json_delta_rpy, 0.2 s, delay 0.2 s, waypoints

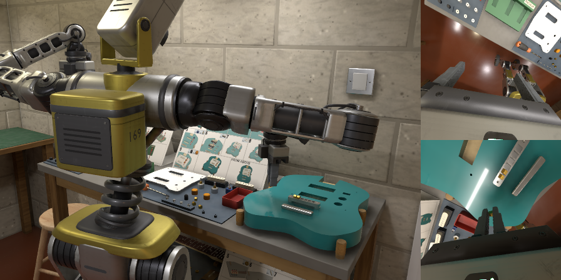R 323 -306 109, 0 0 -100, -86 -52 0, 10. L 305 370 322, 0 0 -100, 0 -100 0, 110. Base. Camera -687 -487 503, 90 34 -26, 36 -93 1

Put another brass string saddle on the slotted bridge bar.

{"right": {"position": {"x": -4.0, "y": -79.4, "z": -3.4}, "rotation": {"roll": -0.5, "pitch": 0.1, "yaw": -37.4}, "grip": 0.00}, "left": {"position": {"x": -0.1, "y": -0.1, "z": -0.4}}}
